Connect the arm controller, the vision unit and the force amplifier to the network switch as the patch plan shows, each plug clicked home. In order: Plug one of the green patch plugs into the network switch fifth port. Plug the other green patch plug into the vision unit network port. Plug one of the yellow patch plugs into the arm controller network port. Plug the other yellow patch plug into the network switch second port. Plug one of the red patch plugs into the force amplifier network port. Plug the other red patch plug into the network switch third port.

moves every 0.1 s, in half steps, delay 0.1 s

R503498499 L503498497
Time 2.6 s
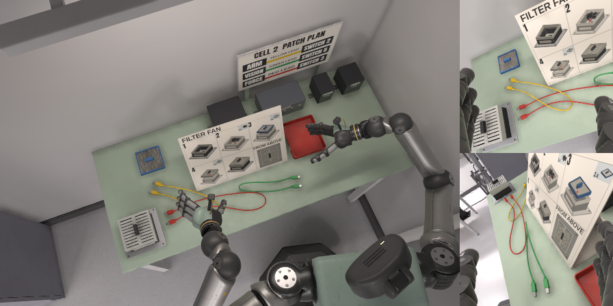C571 R571843376411545490505530595126t500425645i523574647m500574647r477574647e682843338 L469813315476570567594533499126t500576645i523426647m500426647r477426647e464792204

Li500498499r500498499
Li500490495r500490495
Li500486493r500486493
Li500480489r500480489
Li500485491r500485491
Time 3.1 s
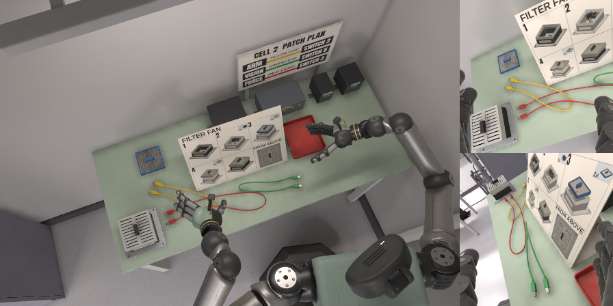C571 R571843376411545490504530595126t500425645i523574647m500574647r477574647e682843338 L470813315476570567594533499126t500576645i523412640m500426647r477412640e464792204

Li500487491r500487491
Li500491493r500491493
hold
hold
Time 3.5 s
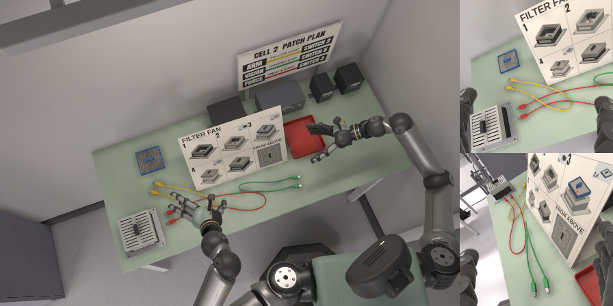C571 R571843376411545490504530595126t500425645i523574647m500574647r477574647e682843338 L470813315476570567594533499126t500576645i523398630m500426647r477398630e464792204

Ri500503499r500503499
Ri500511495r500511495
Ri500517491r500517491
Ri500521487r500521487
Ri500516489r500516489
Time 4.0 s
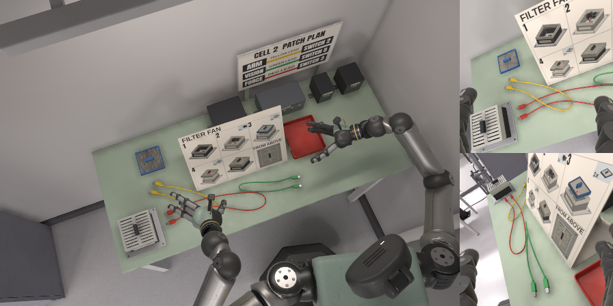C571 R571843376411545490504530595126t500425645i523590639m500574647r477590639e682843338 L470813315476570567594533499126t500576645i523398630m500426647r477398630e464792204

Ri500511492r500511492
Ri500507495r500507495
Ri500505496r500505496
Ri500502498r500502498
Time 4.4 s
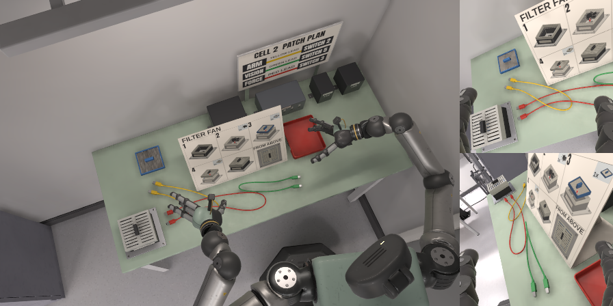C571 R571843376411545490504530595126t500424645i523603629m500574647r477603629e682843338 L470813315476570567594533499126t500576645i523398630m500426647r477398630e464792204

R502496496 L501494498
R502488496i500502498r500502498e500490500 L501486498e498488504
R503474497i500502498r500502498e500476500 L503476497e499476502
R503464497e500464500 L503464497e499464502
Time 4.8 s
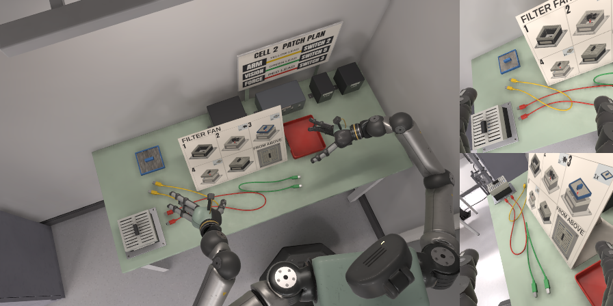C571 R571840376411545490505530595126t500424645i523599632m500574647r477599632e682841338 L469811315476570567594533499126t500576645i523398630m500426647r477398630e464790204

R503456497e497458501 L503454497e498458504
R503448499e497454503 L503446497e498452505
R501448498i500503498r500503498e497454503 L503450499e498454505
R501454498e499456502 L503456499e498458504
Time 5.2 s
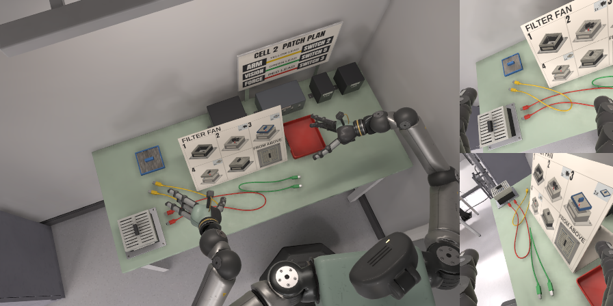C571 R571830376411545490504530595126t500424645i523599633m500574647r477599633e681831339 L469800315476570567594533499126t500576645i523398630m500426647r477398630e464780204

R503462499i500504496r500504496e500462500 L503460499e499462502
R503464499e500464500 L502462496e499464502
R503464497e498466499 L502464496e499464502
R503460497e498462499 L503460497e498460504
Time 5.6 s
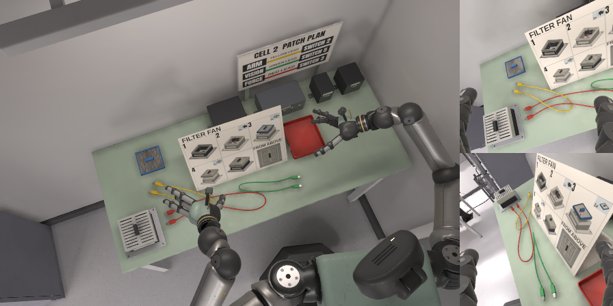C571 R571821376411545490505530595126t500424645i523602629m500574647r477602629e681823339 L469792315476570567594533499126t500576645i523398630m500426647r477398630e464772204

R502458496e500458500 L503456499e498458504
R501458498e500458500 L503458499e498460504
R503460499e500460500 L503460497e498460504
R503458497e498460499 L503458497e498460504
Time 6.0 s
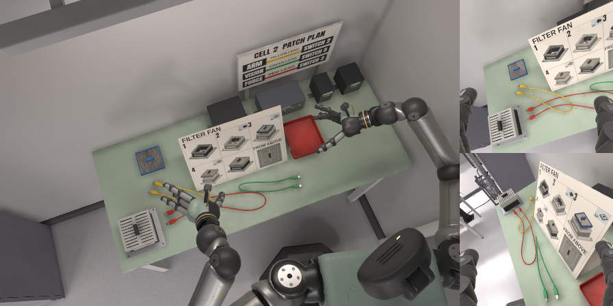C571 R571813376411545490504530595126t500424645i523603629m500574647r477603629e682814339 L469783315476570567594533499126t500576645i523398630m500426647r477398630e464763204

R503458497e498460499 L503458497e499458502
R503458497e500460500 L503458497e499458502
R503458499e500460500 L502458496e498460504
R503460499e500460500 L501458498e498460504
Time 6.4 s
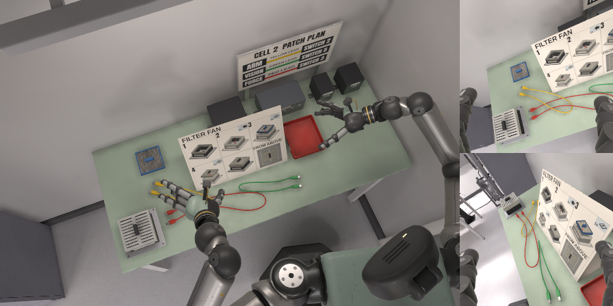C571 R571804376411545490505530595126t500424645i523603629m500574647r477603629e682805339 L469774315476570567594533499126t500576645i523398630m500426647r477398630e464754204

R502460496e498460499 L503458499e498460504
R502462496e498462499 L503462497e499460502
R503470497e501466498 L503472497e498466499
R503482497e501478498 L503482497e498478499
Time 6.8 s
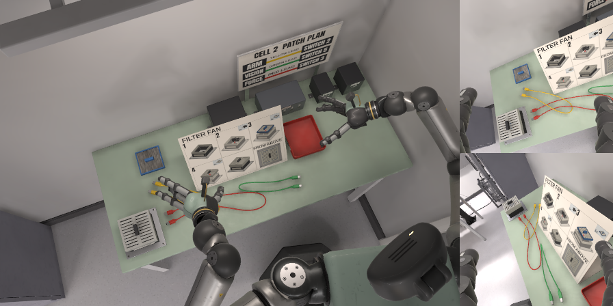C571 R571796376411545490504530595126t500424645i523603629m500574647r477603629e682797338 L469767315476570567594533499126t500576645i523398630m500426647r477398630e464746204

hold
hold
hold
R503496499
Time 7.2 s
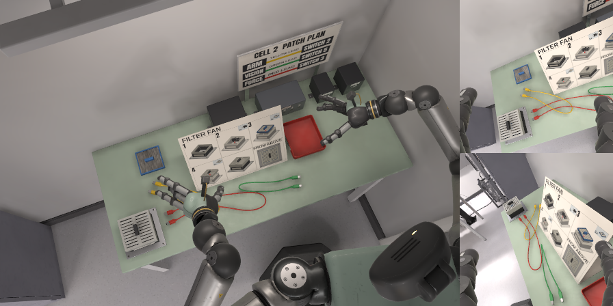C571 R571796376411545490505530595126t500424645i523603629m500574647r477603629e682796338 L469766315476570567594533499126t500576645i523398630m500426647r477398630e464745204

hold
L506500501499500497500t500498500m500503500
L515512515495502487500t500494500m500506500e496480514
L524524530492506479500t500491500m500509500e498468519
L528530541491508472500t500490500m500510500e495468526
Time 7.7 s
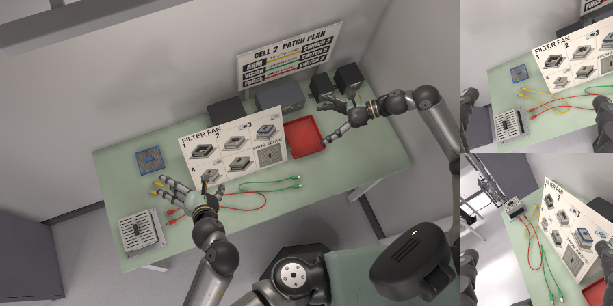C571 R571795376411545490504530595126t500424645i523603629m500574647r477603629e682796338 L471768318482574565596526497123t500571645i523398630m500431647r477398630e463741206

L533534545490508467500t500490500m500510500e484482541
L532534547491506465500t500492500m500510500
L531534544491506465500t500493500m500511500
L531536544491508465500t500494499m500511500
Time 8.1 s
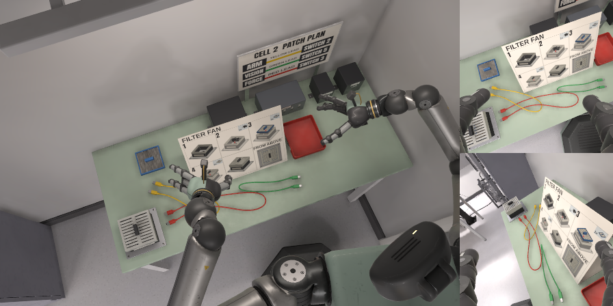C571 R571796376411545490505530595126t500424645i523603629m500574647r477603629e682796338 L478777328504580560600502491099t500560646i523398630m500444647r477398630e458740216

L533538545491508465500t500494499m500511500
L535538544491506465500t500493500m500511500
L537540545490504467500t500492500m500511500
L541546545490502467500t500491500m500512500
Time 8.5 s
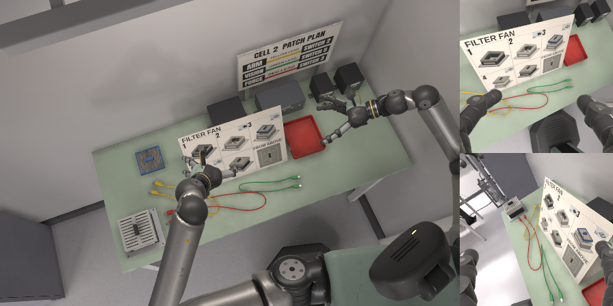C571 R571795376411545490505530595126t500424645i523603629m500574647r477603629e682796338 L485786338528580553596475487079t500554645i523398630m500457647r477398630e452747229

L547554543489500467500t500491500m500512500
L553562539487496470500t500491500m500512500
L560570533484490473500t500491500m500512500
L562574523480482480500t500491500m500512500
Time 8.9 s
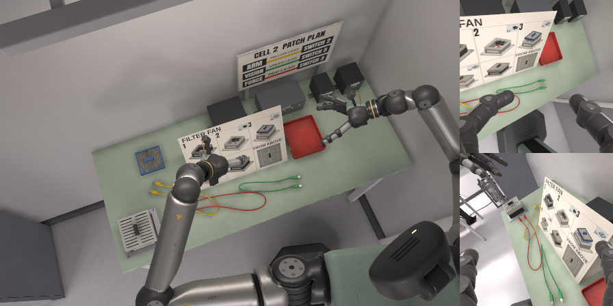C571 R571795376411545490505530595126t500424645i523603629m500574647r477603629e682796338 L496799348546576545587452493055t500544645i523398630m500471647r477398630e449757242

L564574513478478486500t500491500m500512500
L562570503475476491500t500490500m500506500
L559568495476476496500t500489500m500506500
L556564492475476498500t500488500e506550560
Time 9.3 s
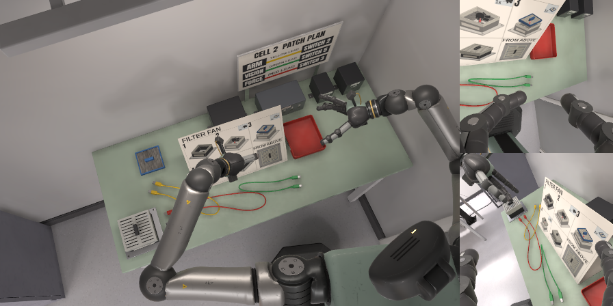C571 R571795376411545490505530595126t500424645i523603629m500574647r477603629e682796338 L510816350547579539581444516034t500534645i523398630m500482647r477398630e448769254

L555564489472476499500t500487500
L554562491473476497500t500487499
L555562489476476496500t500495498i500500499m500508497r500500499
L555562485476474496500t500499500i500499499m500501500r500499499
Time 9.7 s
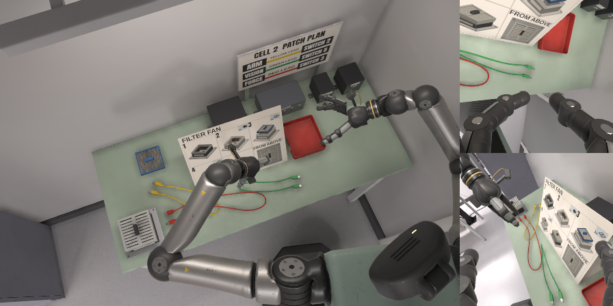C571 R571795376411545490505530595126t500424645i523603629m500574647r477603629e682796338 L522830349543585531575448541017t500520645i523398630m500486647r477398630e451779266

L555560485476474496500t500497500m500499500e519536550
L554560482476474496500t500496499i500498498m500504498r500498498e520528548
L555558480476472496500t500500501i500497498m500498500r500497498e523528547
L556558477477472498500t500498500e524530545
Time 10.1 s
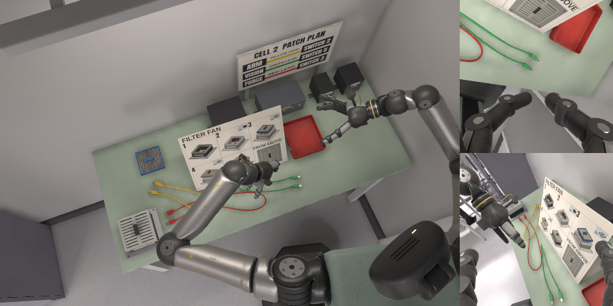C571 R571795376411545490505530595126t500424645i523603629m500574647r477603629e682796338 L533844345540589522563456564010t500517644i523400632m500489645r477400632e455786276

L555556474478472499500t500496499i500498498m500504499r500498498e525524546
L552554473478472499500t500490496i500504503m500514494r500504503e524518544
L551552468476472500500t500499500i500501501m500498501r500501501e527518547
L551550468477472503500i500499499r500499499e530518551
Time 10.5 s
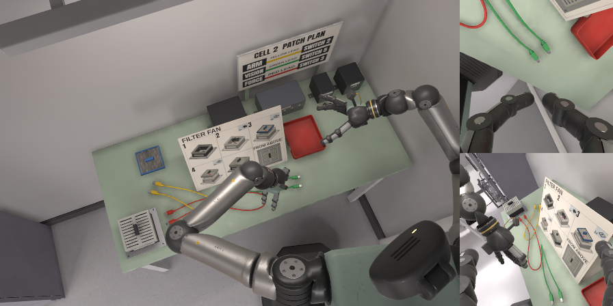C571 R571795376411545490505530595126t500424645i523603629m500574647r477603629e682796338 L545857339537592515546468583000t500513643i523400631m500495643r477400631e460791285

L550550465477472503500e533518550
L549546465477474503500i500498498r500498498e534514548
L547544462475474502500e538514547
L548542460474474504500e538514547
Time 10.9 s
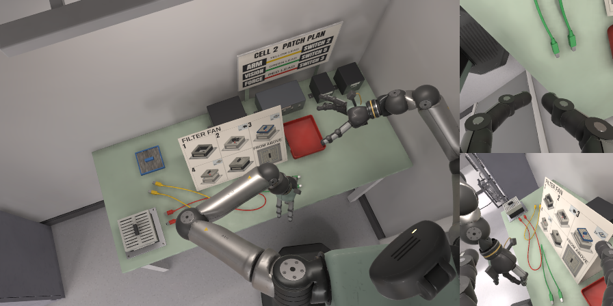C571 R571795376411545490504530595126t500424645i523603629m500574647r477603629e682796338 L555868332532595505528485595011t500515644i523398629m500487647r477398629e468794296

L546542459475474502500e540512544
L546542461475474502500e537520534
L546542461476474500500
L545542459474474499500
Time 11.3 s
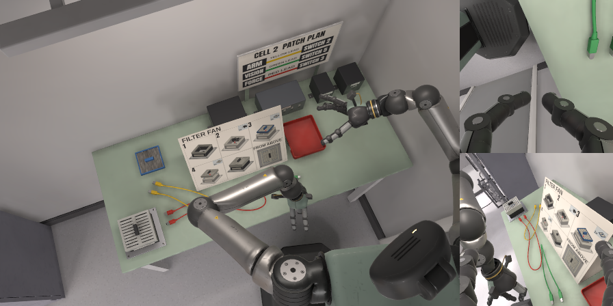C571 R571795376411545490504530595126t500424645i523603629m500574647r477603629e682796338 L565878323530595494509504600011t500515645i523398629m500486647r477398629e476799303

L545542459475474498500
L543542462476476496500
L540540463476476494500
L533534471481480494500
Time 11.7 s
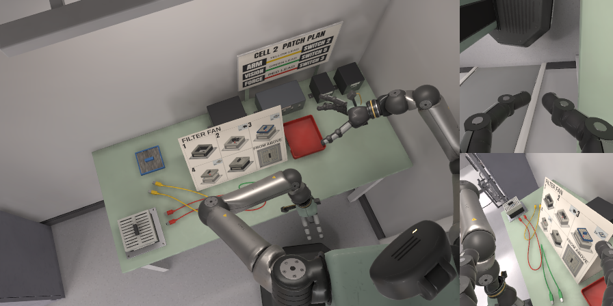C571 R571795376411545490504530595126t500424645i523603629m500574647r477603629e682796338 L575887314535592482490523597011t500515645i523398629m500486647r477398629e482808303

L523522477487486494500
L512510488495492498500
hold
hold
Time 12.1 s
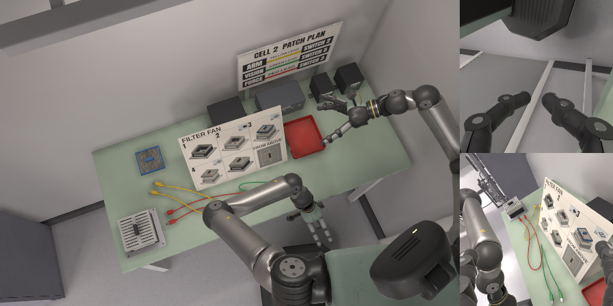C571 R571795376411545490504530595126t500424645i523603629m500574647r477603629e682796338 L579892311539589478482531593011t500515645i523398629m500486647r477398629e483811301

hold
hold
L499498497
L500498496
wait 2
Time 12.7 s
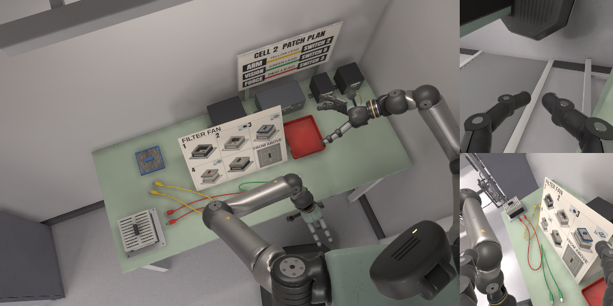C571 R571795376411545490504530595126t500424645i523603629m500574647r477603629e682796338 L579891310539590478482531593011t500515645i523398629m500486647r477398629e483811301

hold
B504503497
B512510491
B523519483
B532527477
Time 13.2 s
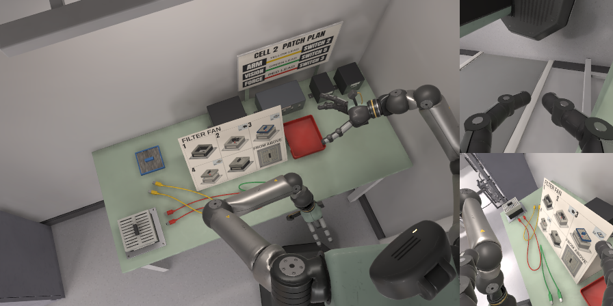C571 R572795379411545492506530595126t500424645i523603629m500574647r477603629e680796340 L578891313538590478483530594011t500515645i523398629m500486647r477398629e480811309

B540533472
B545536468
B547538466
B546537466
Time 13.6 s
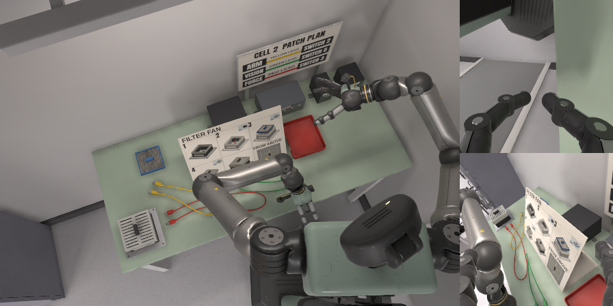C571 R567796399411545499515530594126t500424645i523603629m500574647r477603629e672796350 L567892332536589474492531595011t500515645i523398629m500486647r477398629e470811337

B542534469
B536529474
L502498496 B527522480
B517514487
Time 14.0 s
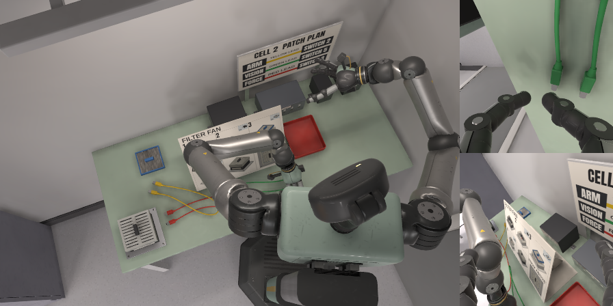C571 R565796417411545507523531592126t500424645i523603629m500574647r477603629e666796357 L560892350534589471500531595011t500515645i523398629m500486647r477398629e464811361

hold
hold
hold
hold
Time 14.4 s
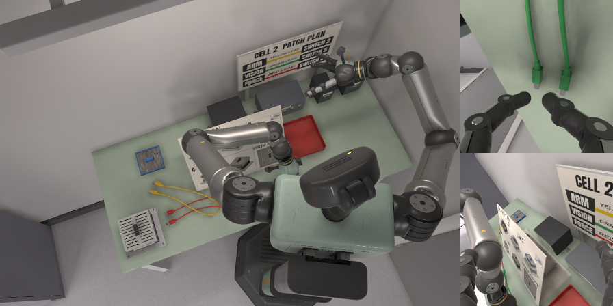C571 R566795418411545509524530592126t500424645i523603629m500574647r477603629e666796358 L559891352533590471502531595011t500515645i523398629m500486647r477398629e464811364

hold
hold
hold
hold
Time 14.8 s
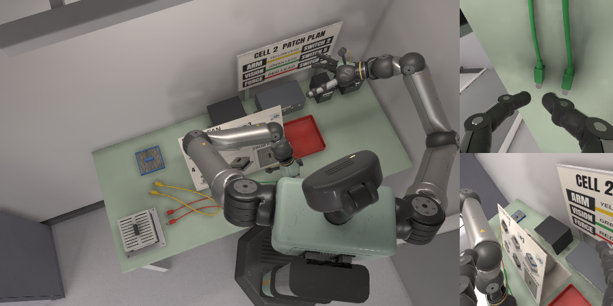C571 R566796419411545509524531592126t500424645i523603629m500574647r477603629e666796358 L559892353533589470502531595011t500515645i523398629m500486647r477398629e464811364

hold
hold
L500514496500502500500
L500530496
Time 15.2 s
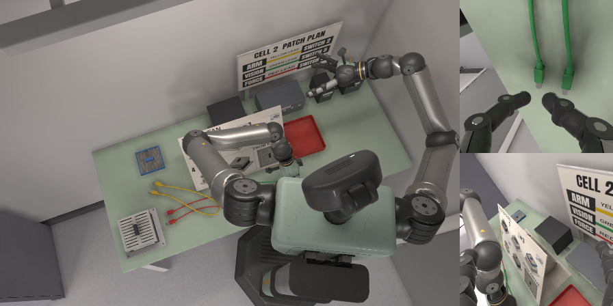C571 R566795419411545509524530592126t500424645i523603629m500574647r477603629e666796358 L559892353533590470502531595011t500515645i523398629m500486647r477398629e464811364

L500532496
L500528496
L500526496
L500524496503502499500
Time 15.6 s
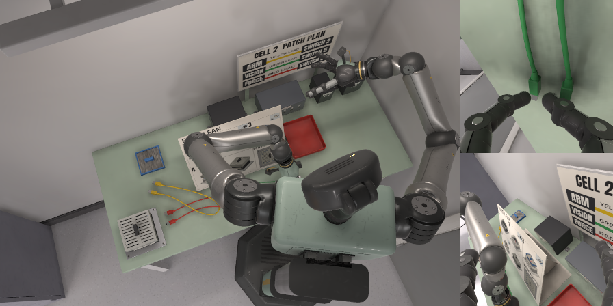C571 R566795419411545509524530592126t500424645i523603629m500574647r477603629e666796358 L559899352533589470503531595011t500515645i523398629m500486647r477398629e465814362

L501516492507500499500
L500512485513500501500
L499514482517500501500
L503506484522498499500
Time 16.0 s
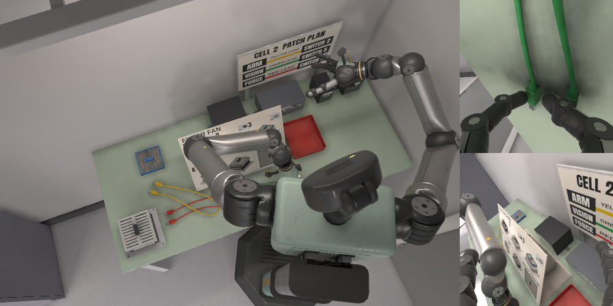C571 R566796419411545509524530592126t500424645i523603629m500574647r477603629e666796358 L560901350533591475504525597012t500515644i523398629m500485647r477398629e464815360

L501508483524498500500t500502501
L500508485526500501500
L499510487527500499500t500502502m500502500
L499512488524500500500t500503502m500503500
